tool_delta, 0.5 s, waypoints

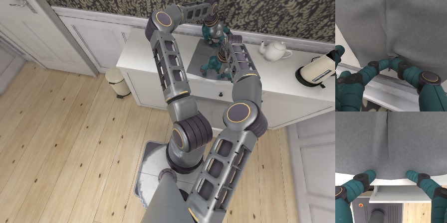R 338 850 632, 3 98 17, 98 0 -19, 76, tips 0 -54 232, 37 164 207, 0 50 235, -37 164 207. L 397 840 944, 42 90 16, -89 37 27, 0, tips 0 14 232, 37 -124 232, 0 -13 235, -37 -124 232. Camera 1740, 0 93 37, 100 0 0

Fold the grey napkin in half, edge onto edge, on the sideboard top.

R480500503501492500501t500501500i500500500m500501500r500500500 L500500501500500500500t500477489i500500500m500534483r500500500
